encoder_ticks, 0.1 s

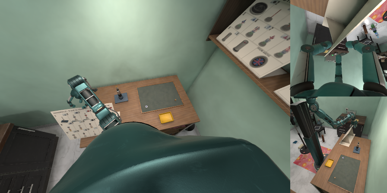R joints -23 36 88 5 -91 -132, 538 290 1115, -18 51 -84, -94 16 30, 45, tips 0 -31 152, 27 15 152, -26 15 152. Torso joints 834. Base. Camera 98 -24 1714, 48 -19 -86, -36 -93 0
1785,2459,3047,2102,1016,550,45,0,-31,152,27,15,152,-26,15,152,834,0,0,2048

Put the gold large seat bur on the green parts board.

1795,2469,3039,2108,1013,611,45,0,-31,152,26,15,153,-26,15,152,834,0,0,2048
